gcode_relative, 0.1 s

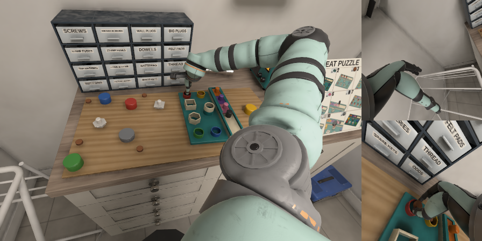R 428 -586 58, 0 0 -100, 60 -80 0, 9, tips 13 25 104, 13 55 105, 6 37 56. L 481 202 369, 0 0 -100, -100 0 0, 81, tips 13 10 103, 18 -89 104, 3 -90 105. Base. Head -52 42. Camera 94 -66 491, 39 -58 -71, -78 -62 8

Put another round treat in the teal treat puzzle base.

T1 G91 G1 X0.1 Y1.1 Z-1.0 A0.0 B0.0 C0.0 S6.4
T1 M100 (thumb) 0.0 -2.0 0.0
T1 M100 (index) -0.2 2.0 0.0
